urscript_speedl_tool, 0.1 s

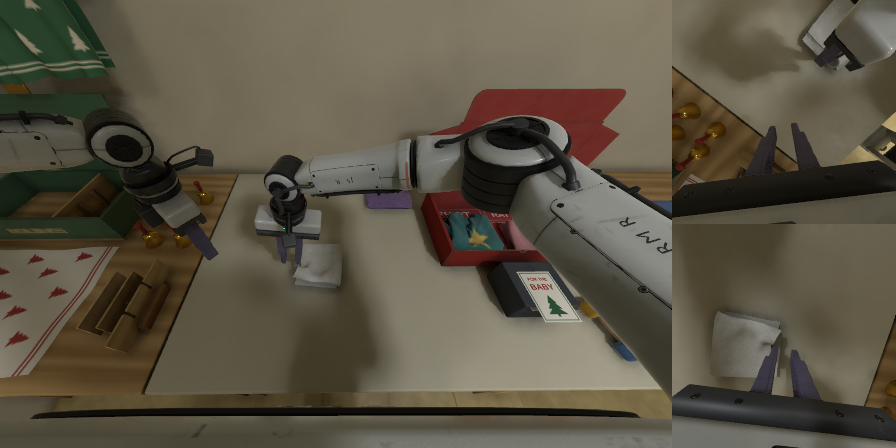R -115 497 304, -13 99 1, -99 -13 0, 23. L -287 413 277, 0 100 0, 76 0 -65, 28. Base. Head 0 50. Camera 554, 0 77 64, 100 0 0

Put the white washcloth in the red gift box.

speedl(in_tool([0.006, 0.005, -0.023, -0.05, 0.00, -0.01]), a=5) # right
rq_move(198) # right
speedl(in_tool([0.000, 0.000, 0.000, 0.00, 0.00, 0.00]), a=5) # left
rq_move(199) # left
set_base([0.000, 0.000, 0.00])
set_head([0.00, 0.00])
